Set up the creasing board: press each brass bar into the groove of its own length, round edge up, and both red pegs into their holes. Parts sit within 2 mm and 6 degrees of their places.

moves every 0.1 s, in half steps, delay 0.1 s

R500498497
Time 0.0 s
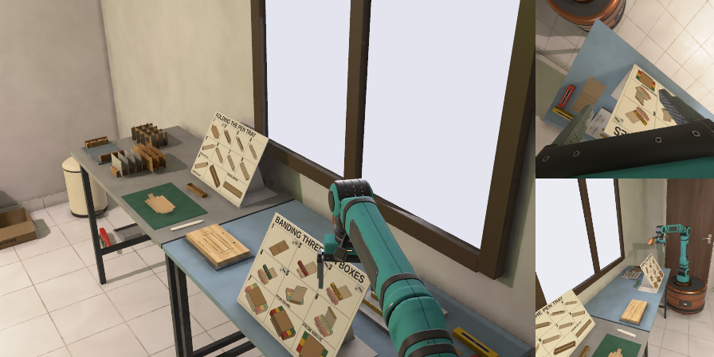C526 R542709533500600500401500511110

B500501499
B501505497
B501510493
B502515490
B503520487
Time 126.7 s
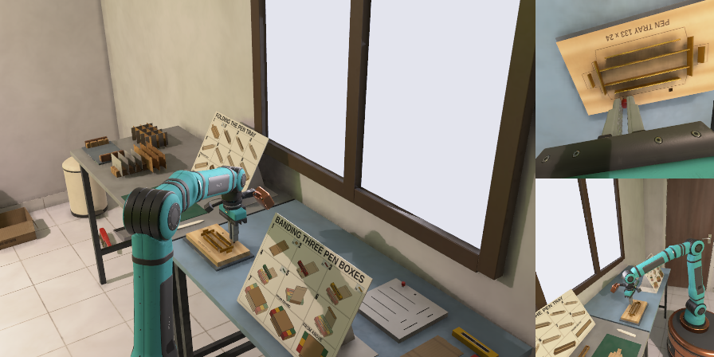C526 R465771690500600500444500583009

hold
R498506497
R499514496
R499518496
R499518498500498500500
R499518498
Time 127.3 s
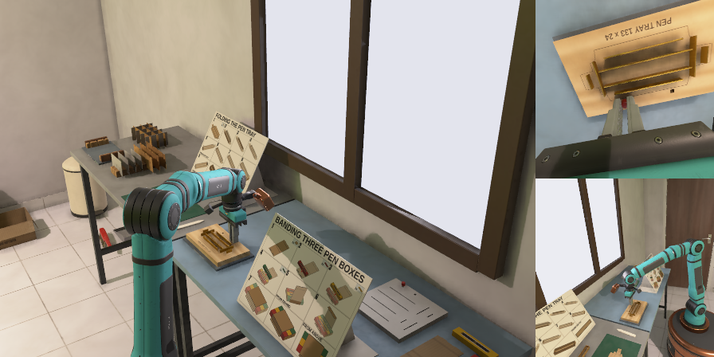C526 R464773690500600500444500583009

R499516498
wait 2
R499504496
R499496496500500500514
R499494496500500500508
hold
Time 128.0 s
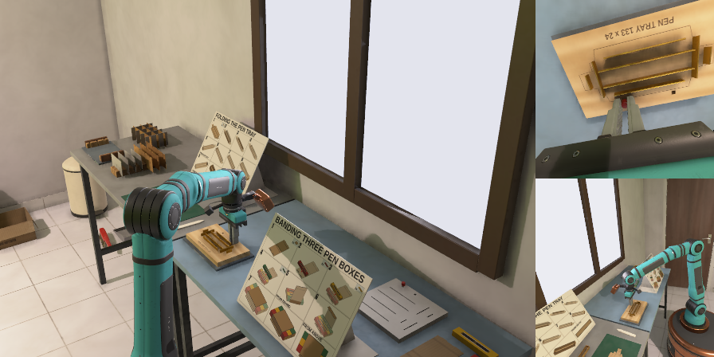C526 R465773690500600500443500582020

hold
hold
hold
R499476498
R505454496
R531434488500492500500
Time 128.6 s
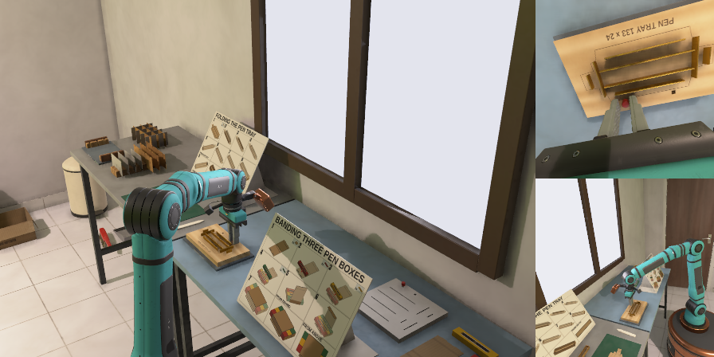C526 R465772690500600500443500582017

R562430479500484500500
R593446472500474500500
R609468467500470500508
R618488462500466500500
R621496462502466499500
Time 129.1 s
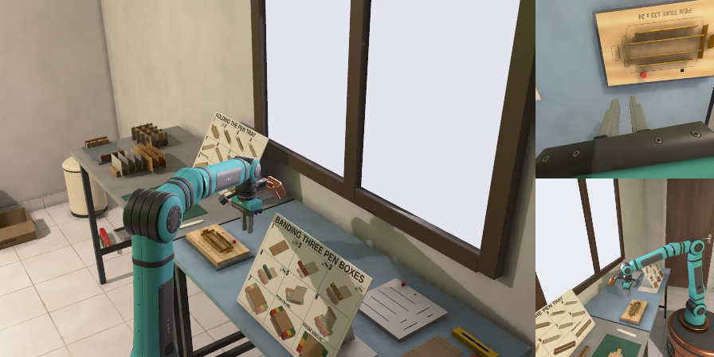C526 R480760685500600500432500574025

R621496462502464499500
R621496462499462498500
R620498461499460498500
R618498459500460497500
R616498456502460499500
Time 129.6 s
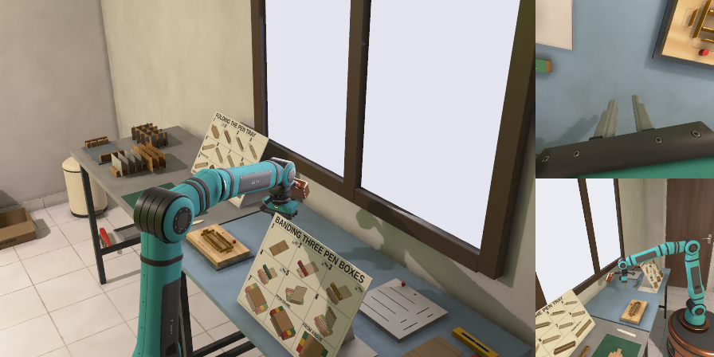C526 R508759677499600500414500550025

R616498453500460500500
R617496450499460498500
R617496448499458498500
R614496445499458498500
R613498443500458500500
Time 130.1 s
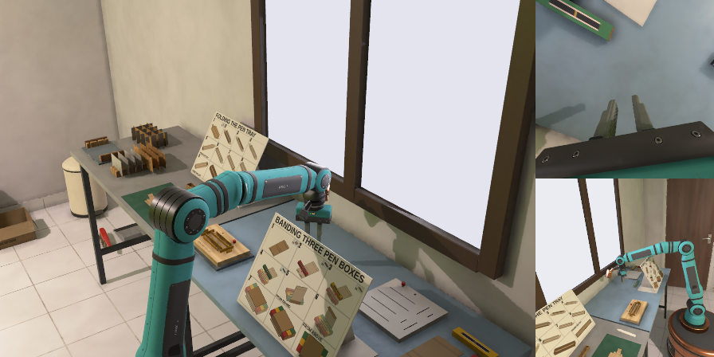C526 R535759666500600500402500520025

R610498443502460499500
R609498438502460499500
R610496435499460498500
R610498433499460498500
R608498434499462498500
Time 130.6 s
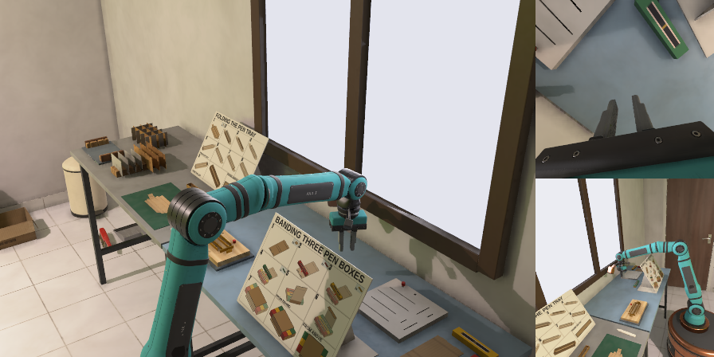C526 R560759652499600500401500486025

R607498432499464498500
R607498432499464498500
R606500434500466500500
R597508435500470500500
R585518443499474498500
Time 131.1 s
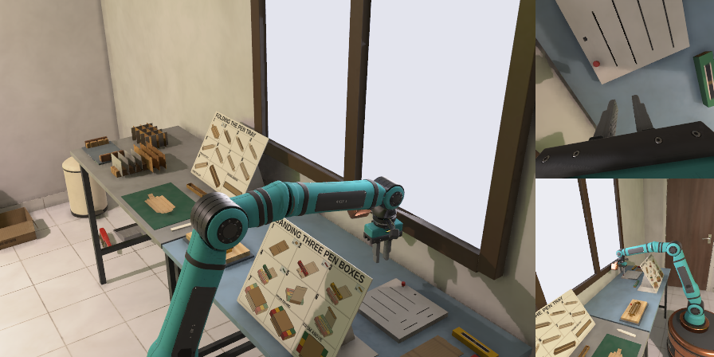C526 R586760636500600500410500457025

R563532457499480498500
R542540472499486498500
R522536485
R509528493
hold
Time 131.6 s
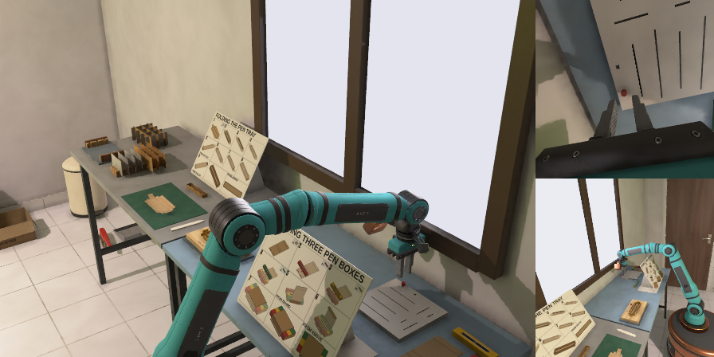C526 R599767627500600500417500444025

hold
R497498500
hold
hold
R498512497500498500500
R498526497
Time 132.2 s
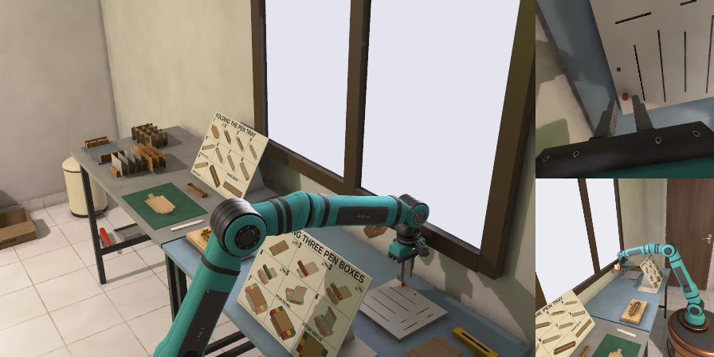C526 R600769627500600500417500444025

R499530498
R500522500
R497512500
hold
hold
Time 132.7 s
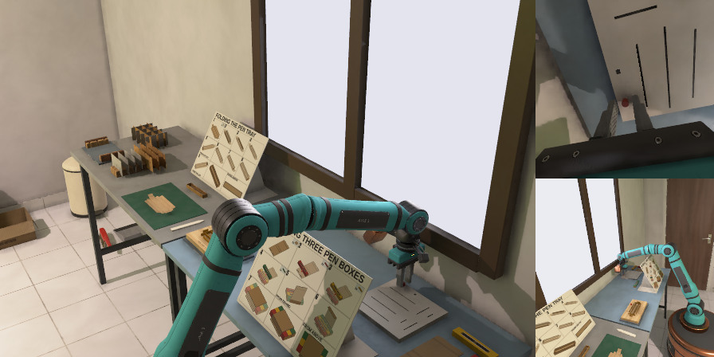C526 R600775627500600500418500443025

R499498498
R499498498500500500475
hold
hold
hold
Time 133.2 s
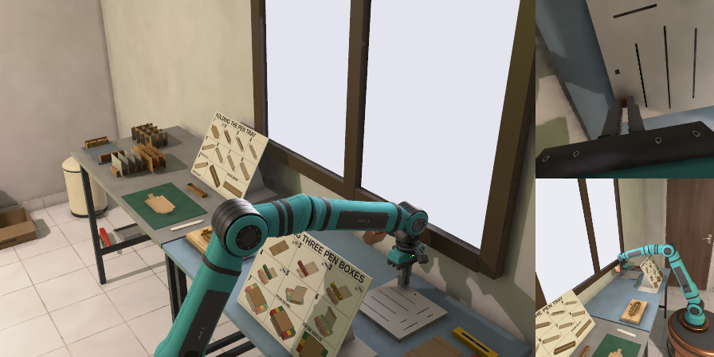C526 R600775627500600500418500443010

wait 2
R499474498
R496450501502498499500
R477426513502492499500
R454420529500484500500
R426436549500476500500
R406460562500472500500
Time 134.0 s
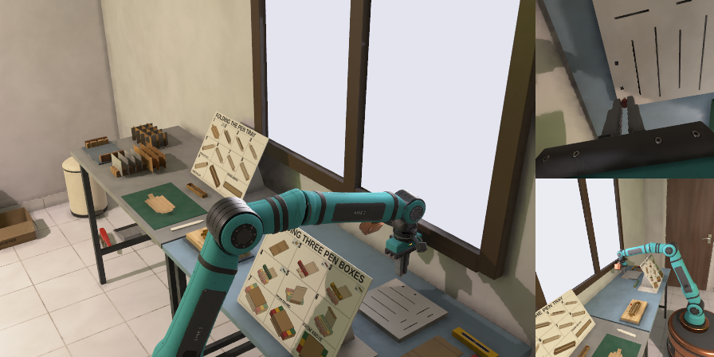C526 R596764629500600500420500440010

R395482571500470500500
R392492573501468502500
R389496573500466503500
R390496570501466502500
R390498570501466502500
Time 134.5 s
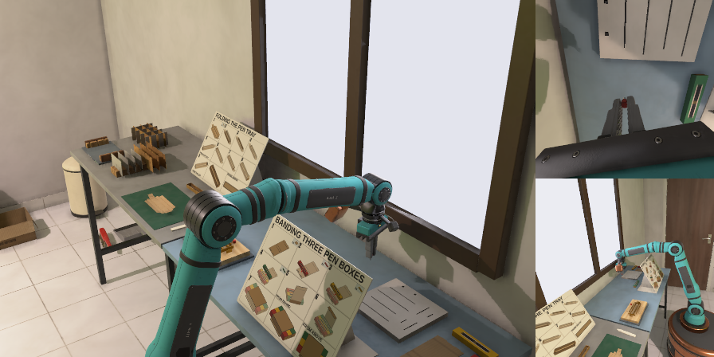C526 R573759646501600500438500422010

R390498570501464502500
R390498570501462502500
R388498569501462502500
R387498564501462502500
R386498563501462502500
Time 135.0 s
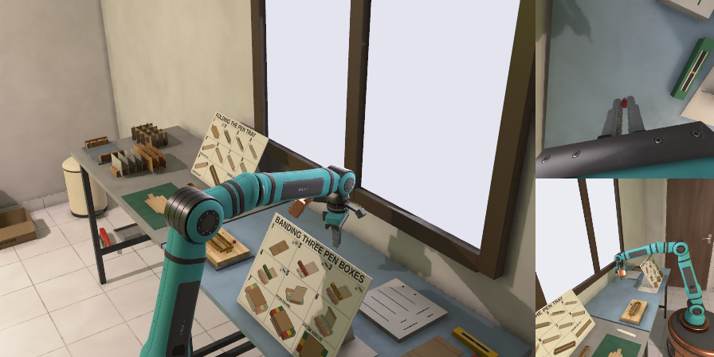C526 R548759663501600500463500407010

R385496561500462500500
R382496558500462500500
R381496556501462502500
R381498556501462502500
R382496554501462502500
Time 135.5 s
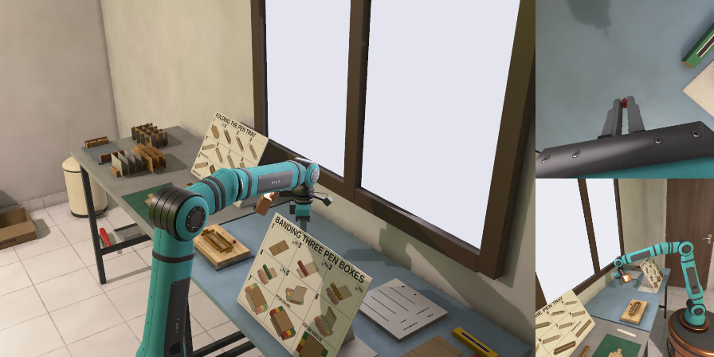C526 R522759678501600500493500400010

R382498551501462502500
R382496548501464502500
R381496546501464502500
R380496545500466503500
R378498543500466503500
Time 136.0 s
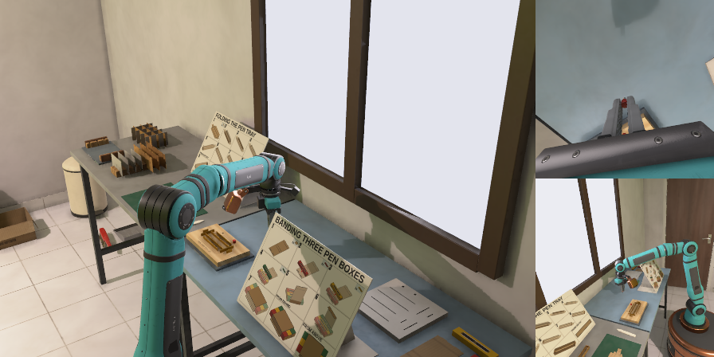C526 R495759690501600500523500403010

R377498544500466500500
R377498544500468500500
R384502541501472502500
R395508538501476502500
R416516529501480502500
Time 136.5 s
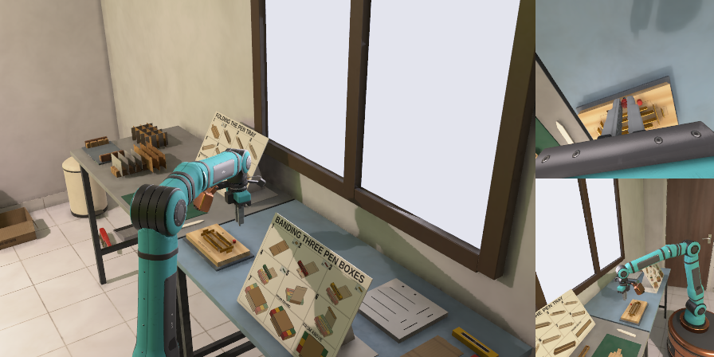C526 R467760702501600500547499412010

R436524523501486502500
R462526513
R479524506
R493512501500498500500
hold
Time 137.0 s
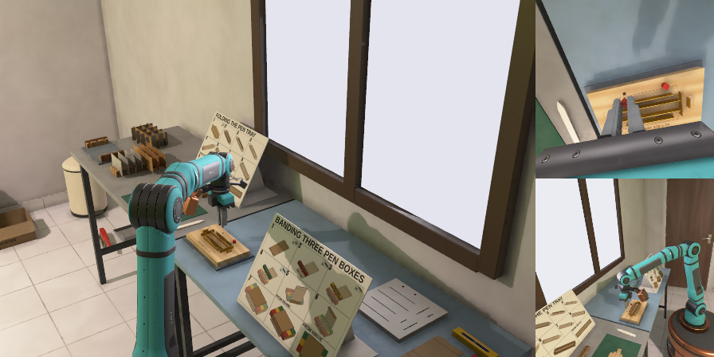C526 R453765707500600500556500417010

R499498498500500500500
hold
hold
R500504497
R500512497
R500518497
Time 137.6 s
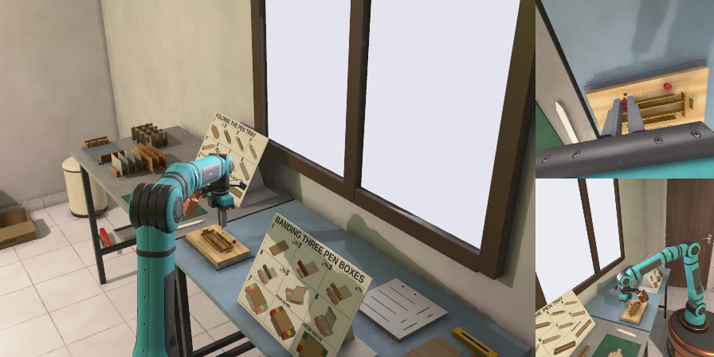C526 R453766707500600500556500417010

R499516496
R499512496
R499508498
R499508498
R499506498
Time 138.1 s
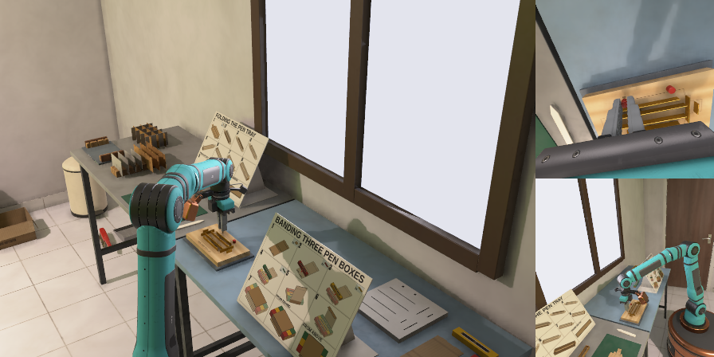C526 R453770707500600500556500417010

hold
R499500498
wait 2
R499508498
R499514498
R499520498
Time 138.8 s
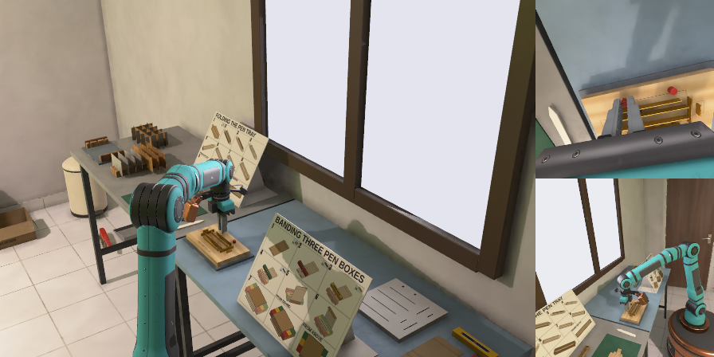C526 R453771707500600500556500417010

R499520498
R500520497
R500516497
hold
hold
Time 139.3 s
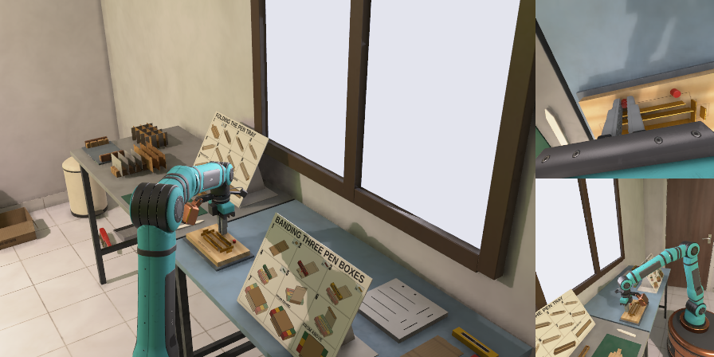C526 R453774707500600500556500417010

R500506497
R500496497500500500514
R500496497500500500507
hold
R498494497
hold
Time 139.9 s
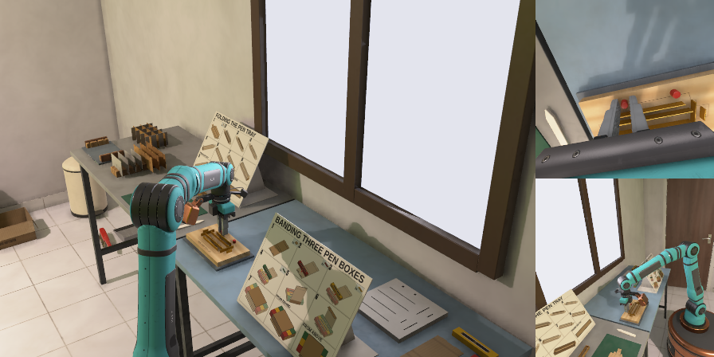C526 R454774707500600500556500417017

hold
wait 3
R499478498
R499456496
R498426491
R496410483
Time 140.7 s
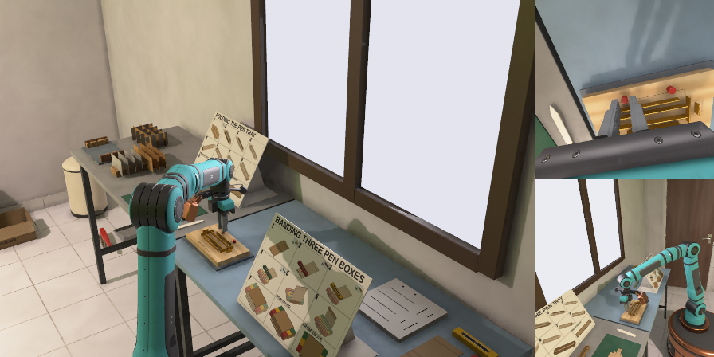C526 R453769707500600500556500417017

R492410468
R489422455500500500540
R490440449500500500540
R491454453500500500540
R493470465500500500540
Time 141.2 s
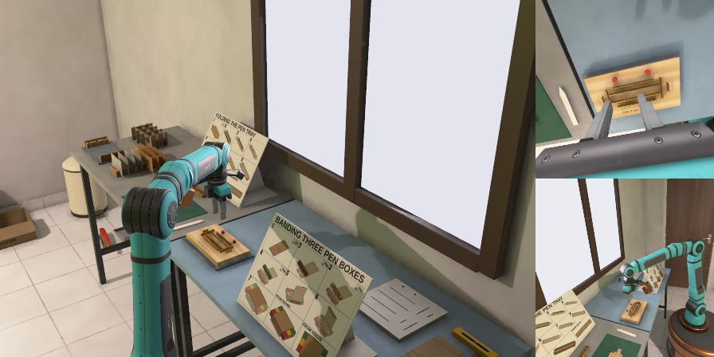C526 R452751699500600500556501417053

R494480477500500500540
R497488487500500500532
hold
R499496496
hold
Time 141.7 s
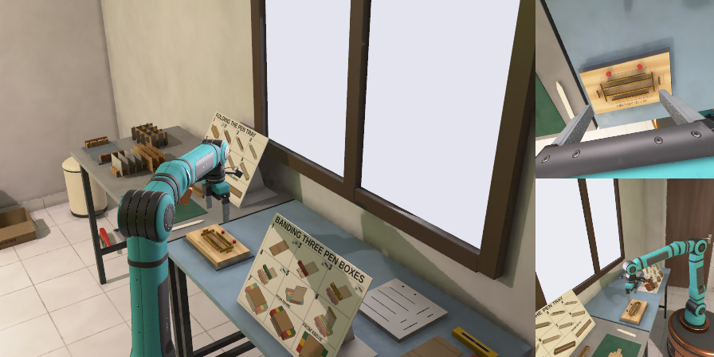C526 R451748695500600500556501417110

hold
hold
hold
hold
hold
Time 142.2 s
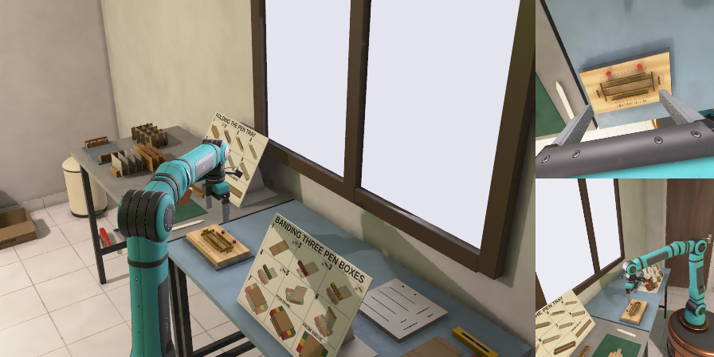C526 R451748695500600500556500417110

hold
hold
hold
hold
hold
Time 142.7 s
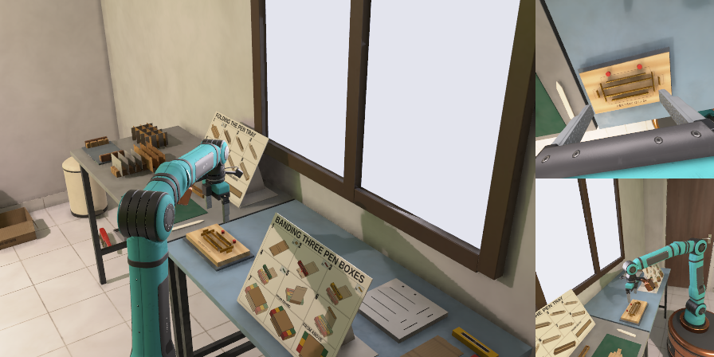C526 R451748695500600500556500417110

done
